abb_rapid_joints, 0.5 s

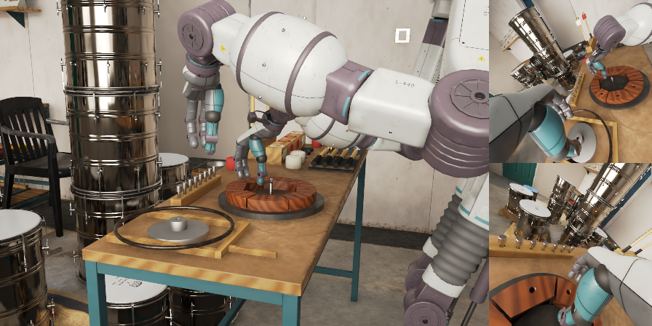R joints 23 2 -42 105 -29 -101 71, 547 41 56, 0 0 -100, 80 -60 0, 68, tips 21 13 153, 30 102 154, 6 102 154. L joints 10 47 10 115 73 -81 -35, 520 401 215, 0 0 -100, -64 76 0, 50, tips 21 -23 153, 29 -93 154, 6 -93 154. Torso joints 540. Camera 103 1283 390, 34 -91 -22, -94 -35 1
T_ROB_R: MoveAbsJ [23.2,1.9,-42.3,104.9,-28.7,-101.3,70.7], vmax, fine, tool0;
T_ROB_R: g_MoveTo 68.3;
T_ROB_R: Set_thumb [20.8,13.3,153.0];
T_ROB_R: Set_index [29.7,101.7,154.3];
T_ROB_R: Set_middle [5.7,102.2,154.1];
T_ROB_L: MoveAbsJ [10.1,47.1,10.3,115.1,73.4,-80.7,-35.1], vmax, fine, tool0;
T_ROB_L: g_MoveTo 49.9;
T_ROB_L: Set_thumb [21.4,-22.8,152.9];
T_ROB_L: Set_index [29.4,-93.0,154.3];
T_ROB_L: Set_middle [5.5,-93.2,154.3];
Set_torso [539.8];

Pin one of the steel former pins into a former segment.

T_ROB_R: MoveAbsJ [28.7,6.1,-40.2,107.6,-18.5,-97.7,58.5], vmax, fine, tool0;
T_ROB_R: g_MoveTo 68.7;
T_ROB_R: Set_thumb [20.9,12.6,153.0];
T_ROB_R: Set_index [29.7,101.2,154.3];
T_ROB_R: Set_middle [5.7,101.9,154.1];
T_ROB_L: MoveAbsJ [10.1,47.1,10.4,115.1,73.4,-80.7,-35.1], vmax, fine, tool0;
T_ROB_L: g_MoveTo 50.1;
T_ROB_L: Set_thumb [21.6,-22.6,152.9];
T_ROB_L: Set_index [29.4,-92.4,154.3];
T_ROB_L: Set_middle [5.3,-93.7,154.3];
